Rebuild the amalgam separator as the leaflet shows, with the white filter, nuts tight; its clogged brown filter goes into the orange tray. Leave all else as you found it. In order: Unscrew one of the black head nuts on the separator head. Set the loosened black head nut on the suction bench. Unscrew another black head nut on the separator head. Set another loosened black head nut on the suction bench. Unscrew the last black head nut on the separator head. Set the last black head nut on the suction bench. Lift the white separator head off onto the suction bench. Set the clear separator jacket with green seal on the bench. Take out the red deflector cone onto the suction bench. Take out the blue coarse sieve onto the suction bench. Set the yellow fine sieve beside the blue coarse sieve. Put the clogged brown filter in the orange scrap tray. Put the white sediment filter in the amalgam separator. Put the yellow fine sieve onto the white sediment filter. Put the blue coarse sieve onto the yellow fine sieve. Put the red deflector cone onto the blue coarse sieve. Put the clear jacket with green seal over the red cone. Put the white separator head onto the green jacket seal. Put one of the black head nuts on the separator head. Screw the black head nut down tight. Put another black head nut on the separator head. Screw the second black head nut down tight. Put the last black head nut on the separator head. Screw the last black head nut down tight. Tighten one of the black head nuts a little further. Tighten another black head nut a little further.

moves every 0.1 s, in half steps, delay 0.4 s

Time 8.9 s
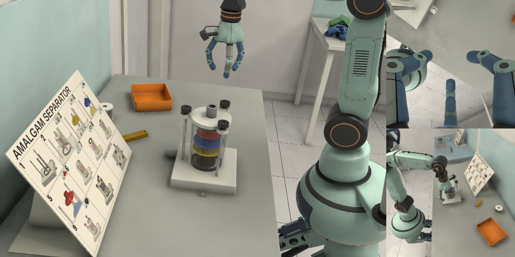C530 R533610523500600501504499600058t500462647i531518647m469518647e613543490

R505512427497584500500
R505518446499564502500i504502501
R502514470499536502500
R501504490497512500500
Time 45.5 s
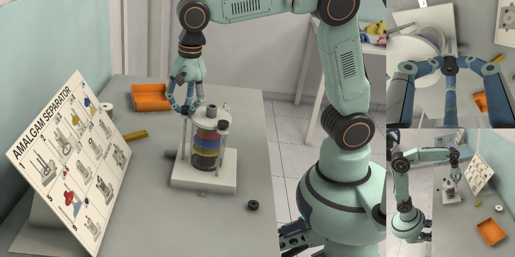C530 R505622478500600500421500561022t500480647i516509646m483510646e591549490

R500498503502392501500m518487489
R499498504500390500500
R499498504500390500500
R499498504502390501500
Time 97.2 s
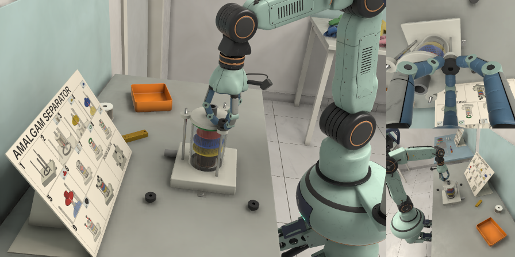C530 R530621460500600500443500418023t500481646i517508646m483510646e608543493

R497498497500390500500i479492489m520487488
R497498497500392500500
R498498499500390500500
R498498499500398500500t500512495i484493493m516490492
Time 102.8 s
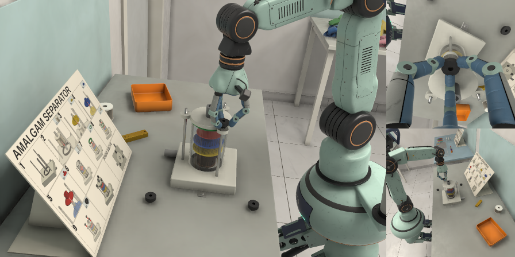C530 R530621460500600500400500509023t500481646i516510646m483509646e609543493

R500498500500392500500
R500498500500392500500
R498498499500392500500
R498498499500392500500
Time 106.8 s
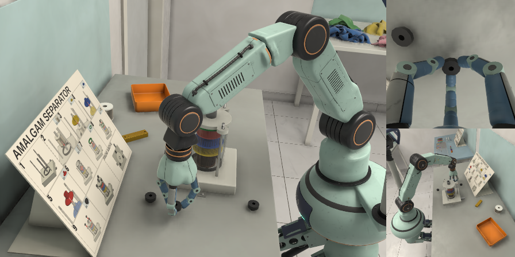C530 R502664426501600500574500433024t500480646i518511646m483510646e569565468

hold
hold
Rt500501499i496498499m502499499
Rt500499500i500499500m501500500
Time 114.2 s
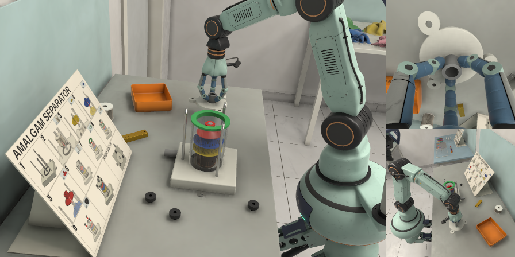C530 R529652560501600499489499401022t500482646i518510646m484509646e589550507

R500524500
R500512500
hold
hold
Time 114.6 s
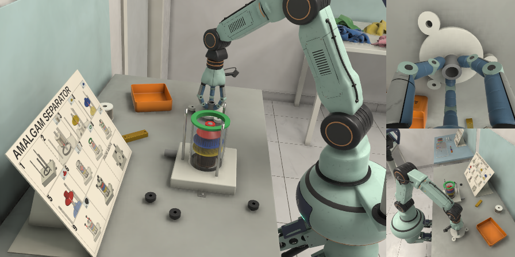C530 R530664566500600500489500401022t500482646i518510646m484509646e583555515

R500502500t500515493i480487488m520492489
Rt500505498i493495497m507497497
Rt500499500i501500500m499500500
R500496500t500497500i502501500m497501500
R500466500t500495500i504502500m496502500
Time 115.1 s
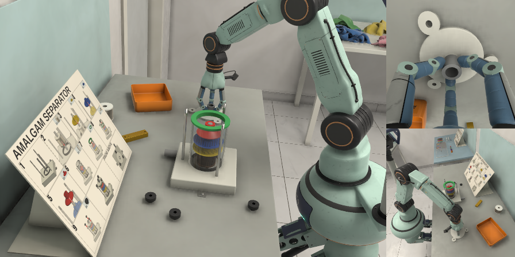C530 R529666566500600500489500401023t500482646i518510646m484509646e581556515

R500432497t500498500i501501500m498501500
R500416484t500492500i506504500m493505500
R498414466t500494500i504503500m494504500
R494424442t500483500i514508500m485509500
R493434423t500495500i504502500m495503500
R494442415t500486500i512507500m488507500
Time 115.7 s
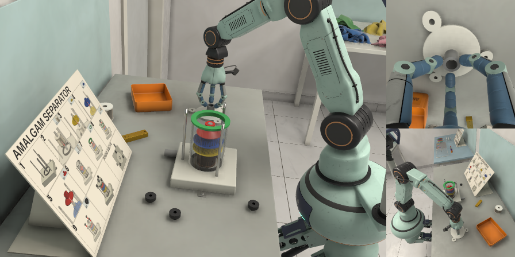C530 R529659566500600500489500401031t500477646i521512647m480511646e584554513

R494442413t500496500i504502500m496503500
R494440415t500484500i514508500m486508500
R492440414t500496500i504502500m496503500
R492440411t500486500i513507500m487507500
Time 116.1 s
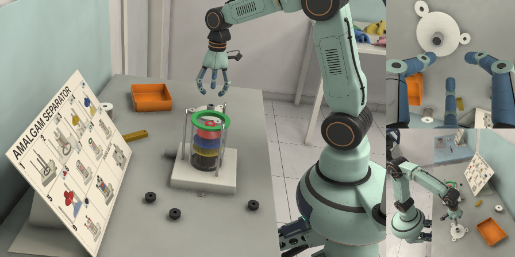C530 R529642554500600501489501401055t500464647i530518647m470517646e593548504

R491442413t500496500i504502499m495502500
R491446413t500485500i514508499m486508500
R491450410t500494500i505503499m495503500
R490460404t500485500i513508500m487508500
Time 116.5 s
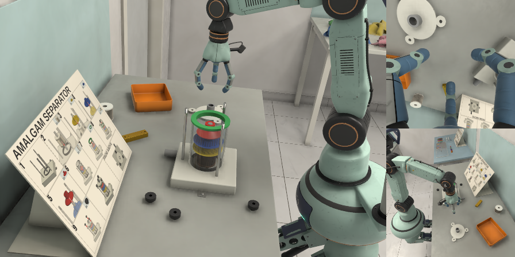C530 R527628535500600501489501401077t500453647i540523647m460523647e602545495

R490474401t500484500i514508500m486508500
R490482399
R491486397
R491486397
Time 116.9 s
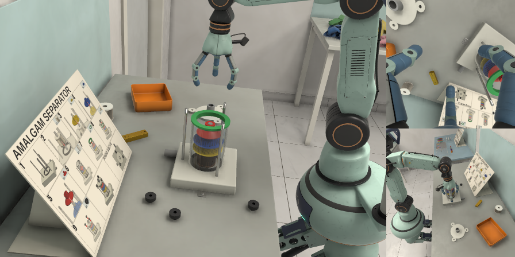C530 R526616516500600501489501401100t500442647i550529647m450529647e609543492

R491494400
R493528423
R495564451
R497584476
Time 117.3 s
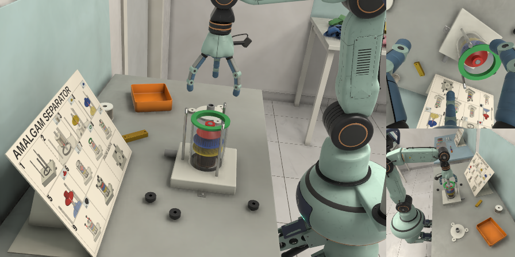C530 R524611494500600501489501401130t500426647i563536647m437536647e611543492

R499586492t500502500
R500566500t500507501i492495502m507496502
R500544500t500503500i498499500m502499500
R500522500t500508501i489494502m510494502
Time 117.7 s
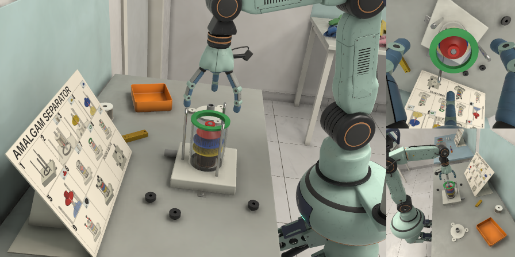C530 R523616477500600501489501401132t500425647i564537647m436537647e607544493

R500506500t500498499i502502499m498501498
Rt500505501i492496501m507496501
Rt500501499i500500498m500500498
Rt500503499i499499499
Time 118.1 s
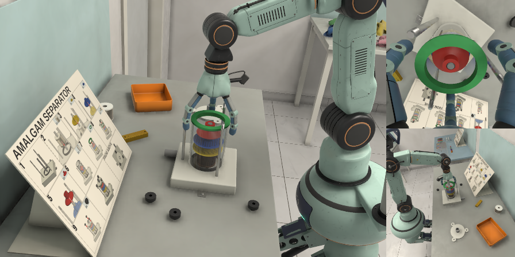C530 R523631476501600500489500401123t500430647i560534648m440535648e604544492

Rt500503499i499499499m501500499
Rt500504500i497498500m503498500
Rt500504500m504498500
Rt500504500i496498500m504498500
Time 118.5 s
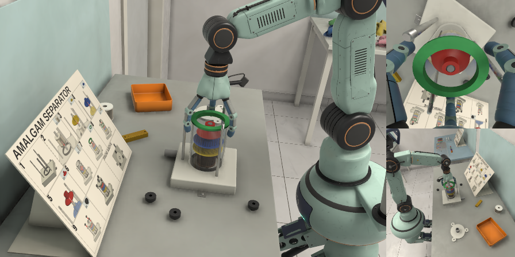C530 R523632476500600500489500401114t500433648i555532648m444532648e604544492

Rt500503500i497498500m504498500
Ri497498500m504498500
Rt500502500i496498500m504498500
Rt500503500i496498500m504498500
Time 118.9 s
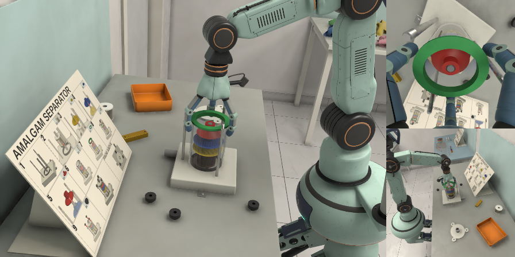C530 R523632476500600500489500401107t500438647i553531647m447531647e604544492

Rt500504500i496498500m504498500
Rt500501500i497498500m503498500
Rt500512500i483490499m517490499
Rt500524498i469482494m530482494
Rt500530496i462478490m538478490
hold
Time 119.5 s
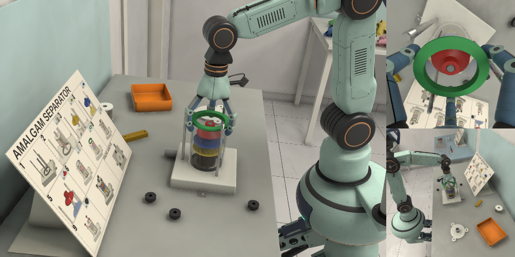C530 R523632476500600500489500401097t500442647i549528647m452528647e604544492

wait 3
R500474500
R500446500
R500418500
R500398500
R500386500
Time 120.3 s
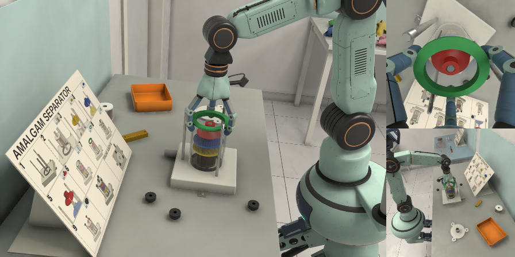C530 R523632476501600500489500401094t500444646i547528647m453528647e604544492

R500388500500500500500
R500390500
R499392504
R490410523
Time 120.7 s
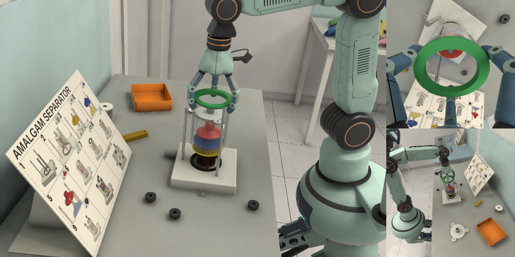C530 R522612476500600500489500401094t500444646i547528647m453528647e607544493

R478432547
R466468573
R457496592
R455508601
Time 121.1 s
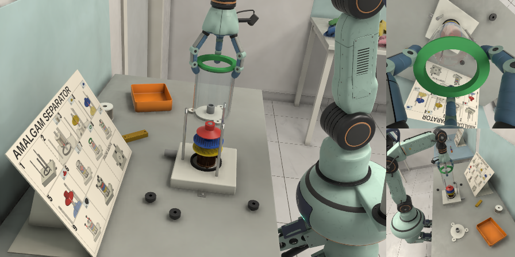C530 R522588477500600500489500401094t500444646i547528647m453528647e607544492

R457516598
R462540586
R467566575
R472584563
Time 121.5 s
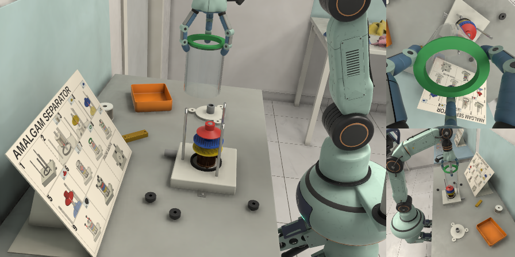C530 R514582494500600499489499401094t500444646i547528647m453528647e598546492

R476592556
R475594553
R475598553
R477598551
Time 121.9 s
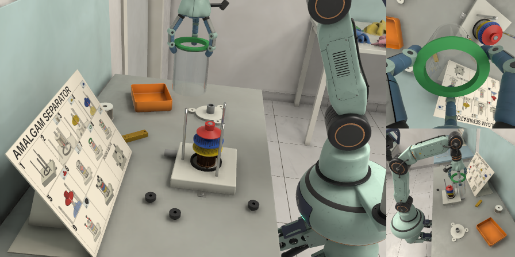C530 R506593512501600499489499401094t500444646i547528647m453528647e590549496

R480596551
R479592548
R482586542
R488568526
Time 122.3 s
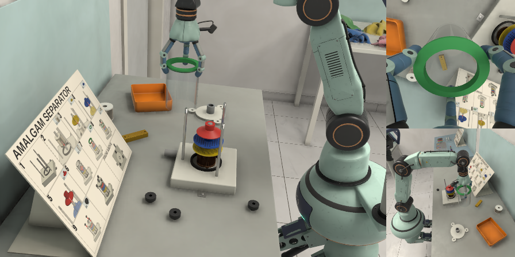C530 R501614524501600499489499401094t500444646i547528647m453528647e585551499

R496548510
R499534502
R500524500
R500514500
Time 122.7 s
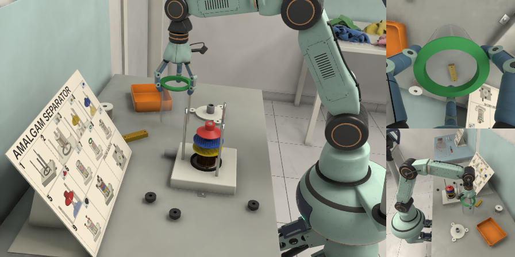C530 R497633534501600499489500401094t500444646i547527647m453528647e577556504

hold
hold
R500500497t500521498i471484495m528483495
Rt500507500i490494500m510494500
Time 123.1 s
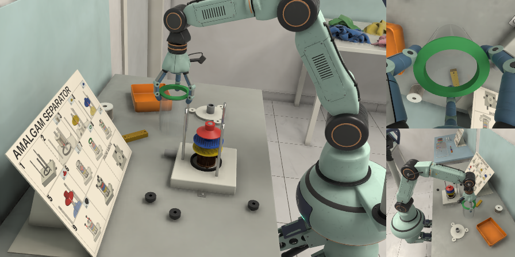C530 R496640535500600500489500401094t500444646i547527647m453528647e575557505

Rt500499500i501500500m499501500
Rt500497500i503501500m497502500
Rt500495500i504502500m496502500
R500494500t500484500i515509500m485508500
R500462500t500482500i515509500m485508500
R501428498t500488499i511507499
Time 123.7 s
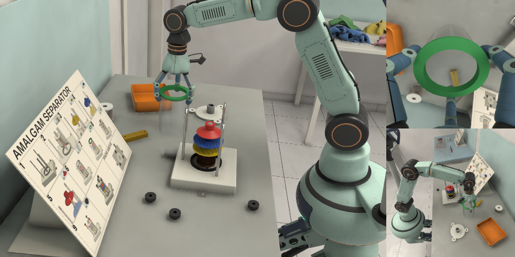C530 R496641534500600500489500401097t500443646i548528647m452528647e575557505

R508418488t500497500m496502499
R511426475
R517448462
R521470455t500501500
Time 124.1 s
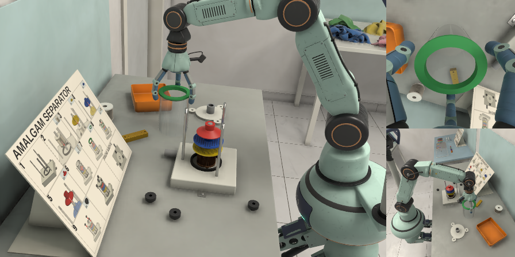C530 R496637534500600500489500401125t500428647i560535647m440535647e576557505

R521478452
R521480452t500506500i494496500m505497500
R522482450t500512500i489493500m511494500
R526480446i489494500m511494500
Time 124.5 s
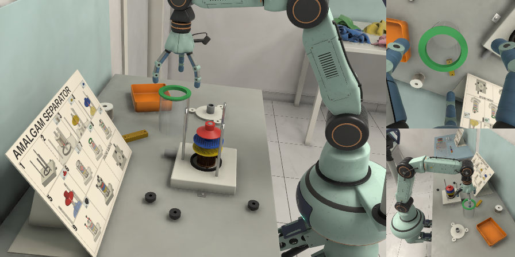C530 R499622529500600500489500401133t500425647i564537646m436537647e581553502

R533480428t500508500i489494500m510494500
R538482414t500505500i489494500m511494500
R543486405t500504500i489494500m511494500
R544486400t500505500i489494500m510494500
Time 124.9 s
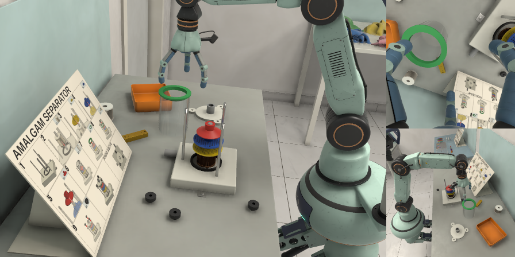C530 R503617519500600500489500401122t500431647i559534646m441535647e588550498

R544486403t500508500i489494500m510494500
R543492405t500509500i490494500m510494500
R535518419t500509500i490494500m510494500
R527546439t500509500i490494500m510494500
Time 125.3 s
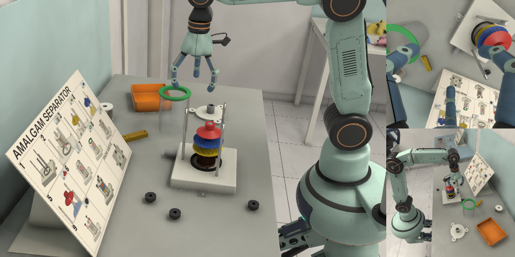C530 R512613500500600501489501401096t500440647i546527646m454527646e598546493

R514574465t500511500i496497500m505497500
R505586488t500512500i496497500m504497500
R500572500t500512500i496498500m504497500
R499548502t500512500i496498500
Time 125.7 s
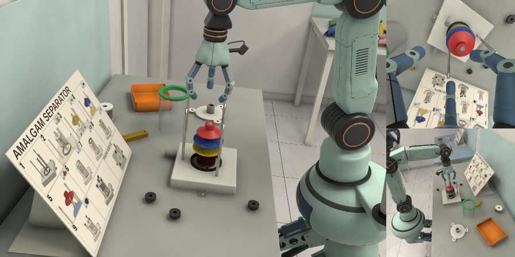C530 R521613481500600501489501401072t500449647i535520646m465521647e607544492

R500526500t500506500i496498500m504498500
Rt500505500
Rt500505498i493496498m507496498
Rt500505500i497498500m504498500
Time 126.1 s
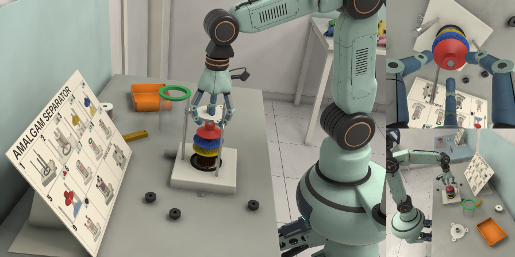C530 R523629476500600500489500401053t500463647i528516646m471517647e605544492

Rt500505500i497498500m504498500
Ri498499501m502499501
Rt500504500i497498500m503498500
Rt500505500i497498500m504498500
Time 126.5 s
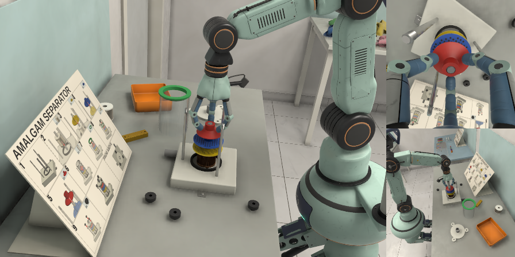C530 R523633476500600500489500401041t500471647i524514646m476514646e604544492

Rt500505500i496498500m504498500
Rt500505500i497498500m504498500
Rt500502500i496498500m504498500
Ri499499499m502499499
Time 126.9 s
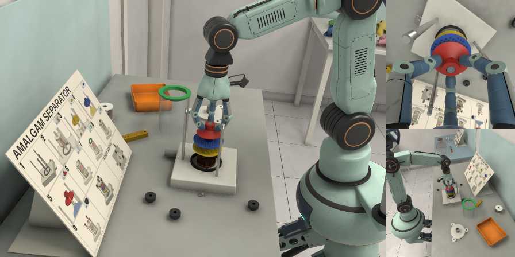C530 R523633476500600500489500401031t500476646i520512646m480512646e604544492

Rt500508496i490494495m510494495
Rt500516492i482489489m519489488
Rt500520490i477487486m523486485
hold
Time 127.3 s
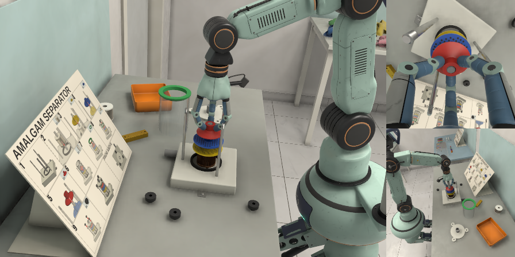C530 R523633476500600500489500401024t500480647i518510647m483510647e604544492

R500494500t500512494i484492492m515490492
R500462500
R500426500
R503404503m516490491
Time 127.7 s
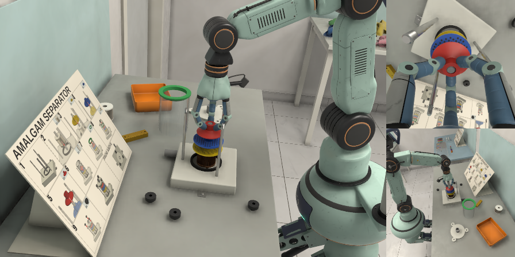C530 R523633476500600500489500401021t500482646i516509645m484510646e604544492

R507404514t500514493i482491490m519489489
R518436547t500516492i480489488m521488487
R527470582t500518491i478488487m523486486
R536492600
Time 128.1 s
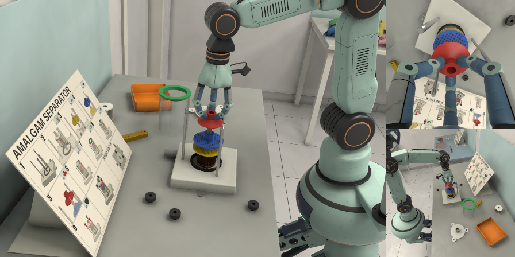C530 R523621476500600500489500401021t500482646i516509646m484510646e606544492

R537508601
R532532594
R527556585
R522574572
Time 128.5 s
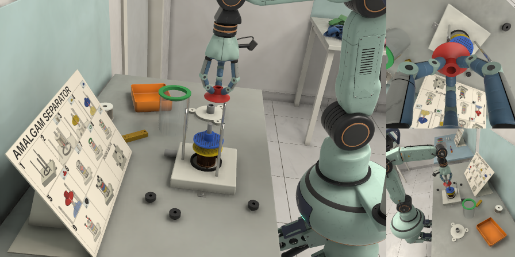C530 R527610489500600499489499401021t500483646i516509645m484510646e613543493

R522586564
R518594553
R516600543
R516604540
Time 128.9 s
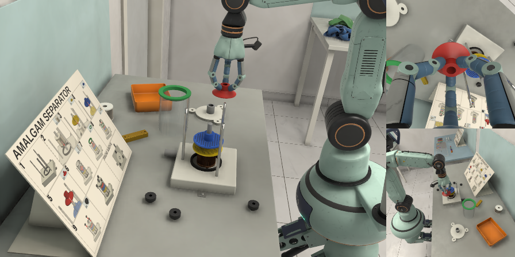C530 R534618508500600499489499401020t500483646i516509645m484510646e618542490

R514602539
R513600537
R514592533t500517491i478490487m523486485
R509570521
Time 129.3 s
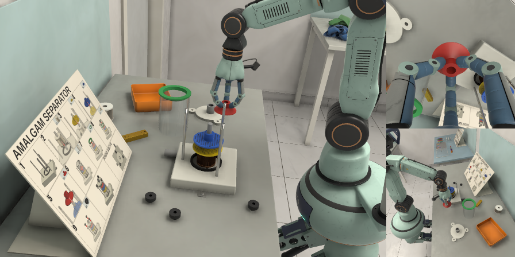C530 R538639519500600499489499401020t500483646i516509645m484510646e613543490

R503548508
R502534501
R501526498t500515493i480492490m520487488
R500512500t500511495i484495493m516489491
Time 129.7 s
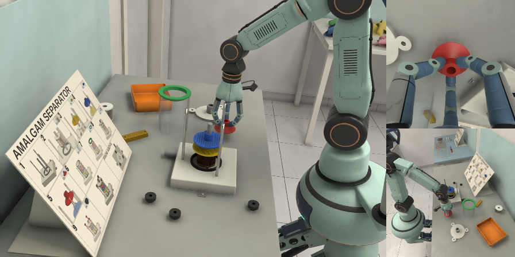C530 R540660527500600499489499401020t500483646i516508645m484510646e603545494

Ri484494492
hold
R500500500
hold
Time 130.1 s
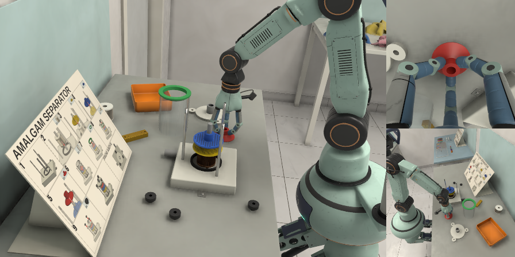C530 R541667527500600500489500401021t500483646i516509646m484510646e598546497

R500502500
R500504500t500509496i488495494m513492493
Rt500503499i496498498m505497498
Rt500499500i501501500m499500500
Rt500497500i503502500m497501500
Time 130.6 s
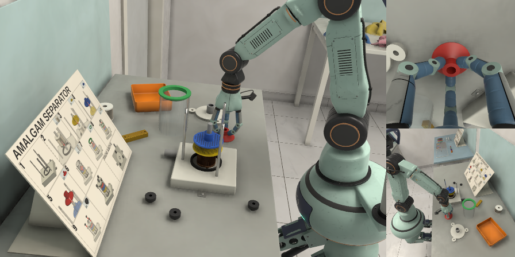C530 R541667527500600500489500401021t500482646i516509646m483510646e598546497

R500496500t500495500i504503500m496502500
R500464497t500489500i509506500m491505500
R498426493i508504500
R491406479i506503501m495503500
R486400464m498502500
R484400457
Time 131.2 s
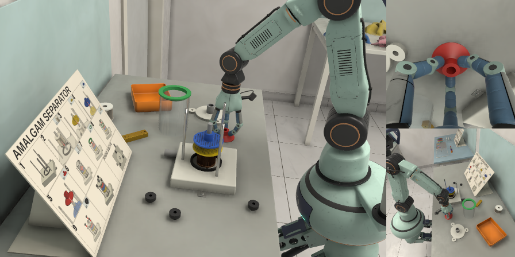C530 R541667527500600500489500401027t500479646i518511646m480511646e598546497

R484400454
R482402453
R484408452
R484426454
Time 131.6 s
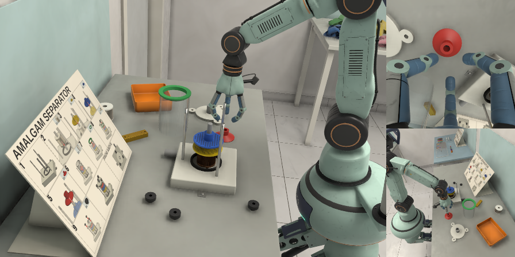C530 R539648523500600500489500401045t500470646i526515646m474515646e609543492

R484444457
R479452448
R474454430
R469466410
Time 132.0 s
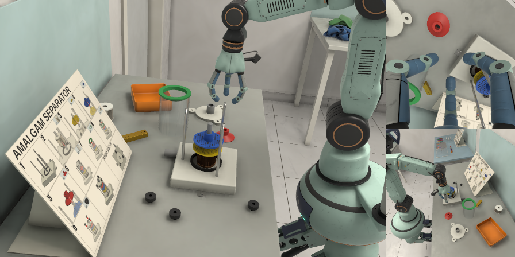C530 R536626513500600501489501401045t500470646i526515647m473516647e617542490

R466482402
R464492398
R466508405
R478550436
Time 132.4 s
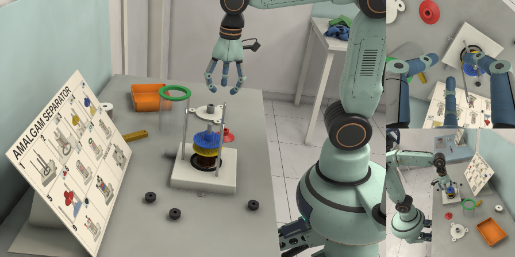C530 R531615501500600501489501401045t500470646i526515647m473516647e617542491

R490590475
R498606496
R500600500i499499500
R500578500t500505499i493496498m507496498
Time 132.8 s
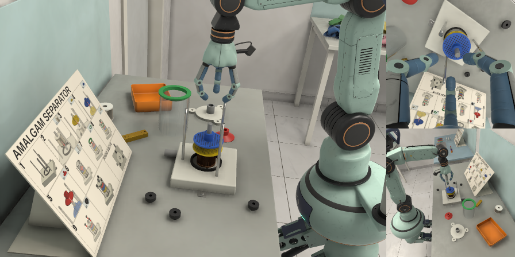C530 R524613479500600501489501401045t500470646i526515647m473516647e609543493

R500550500t500502500i498499500m502499500
R502524501t500507498i491495497m509495497
Rt500499501i502501501m499501501
R500500500m498501501
